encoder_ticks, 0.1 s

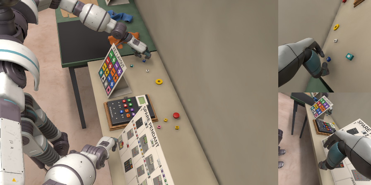R joints 31 90 -73 133 49 -16 3, 310 -293 877, 4 5 -100, 58 81 6, 70, tips 21 13 153, 30 103 155, 6 104 155. L joints 46 64 -70 89 59 -14 -13, 678 429 807, 35 13 -93, -73 66 -17, 12, tips 25 -35 134, 26 -81 136, 8 -54 93. Torso joints 569. Base. Camera 275 -1005 2094, 17 65 -74, 97 -24 1
2398,3069,1213,3566,2609,1862,2079,70,21,13,153,30,103,155,6,104,155,2570,2781,1256,3058,2718,1892,1895,12,25,-35,134,26,-81,136,8,-54,93,569,0,0,2048

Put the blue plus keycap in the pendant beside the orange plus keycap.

2398,3069,1213,3565,2611,1862,2077,70,21,13,153,30,103,155,6,104,155,2538,2771,1289,3055,2654,1888,1940,12,25,-35,134,26,-81,136,8,-54,93,570,0,0,2048
